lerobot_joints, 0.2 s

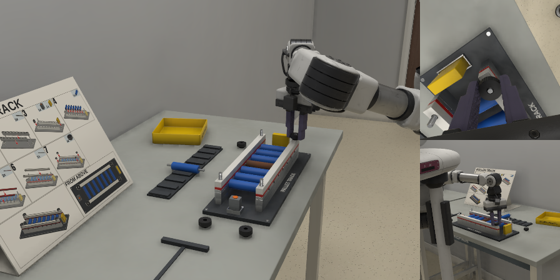R joints -32 108 78 129 69 87 36, 524 -214 902, 0 0 -100, -70 71 0, 26. Torso joints 530. Base. Camera 811 1078 1354, -4 -94 -34, -100 4 -1
{"j1.pos": -31.5, "j2.pos": 108.3, "j3.pos": 78.4, "j4.pos": 129.2, "j5.pos": 68.7, "j6.pos": 87.0, "j7.pos": 36.5, "grip.pos": 23, "t1.pos": 530.4, "forward.pos": 0.0, "left.pos": 0.0, "turn_left.pos": 0.0}

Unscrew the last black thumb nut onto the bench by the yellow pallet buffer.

{"j1.pos": -32.0, "j2.pos": 109.2, "j3.pos": 78.3, "j4.pos": 129.1, "j5.pos": 68.1, "j6.pos": 86.5, "j7.pos": 5.0, "grip.pos": 0, "t1.pos": 529.2, "forward.pos": -0.1, "left.pos": 0.1, "turn_left.pos": 0.0}
